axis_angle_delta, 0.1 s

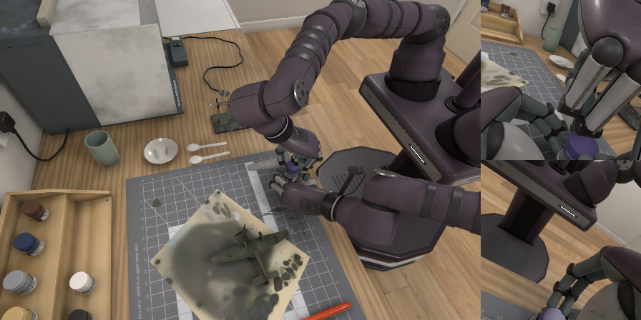R 577 91 62, -3 1 -100, -98 19 3, 25, tips 15 21 139, 24 61 140, 6 62 140, -9 36 57, -23 36 52. L 580 99 24, -15 -82 -56, -98 17 0, 31, tips 15 -17 140, 23 -63 140, 7 -62 141, -10 -36 58, -23 -36 52. Camera 827 453 634, -17 -57 -80, -97 26 2

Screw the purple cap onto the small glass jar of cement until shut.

right position: 0.0 0.0 -0.3; rotation: 0.00 0.00 -1.00 18.0; gripper: 1.0; thumb: 0.2 2.6 -0.7; index: -0.2 -1.1 -0.4; middle: 0.0 -1.3 -0.5; ring: 0.0 0.0 0.0; little: 0.0 0.0 0.0
left position: 0.0 0.0 -0.1; rotation: -0.22 0.84 -0.50 0.1; gripper: 1.6; thumb: 0.1 -2.9 -0.7; index: -0.2 1.5 -0.5; middle: -0.1 1.5 -0.6; ring: 0.0 0.0 0.0; little: 0.0 0.0 0.0
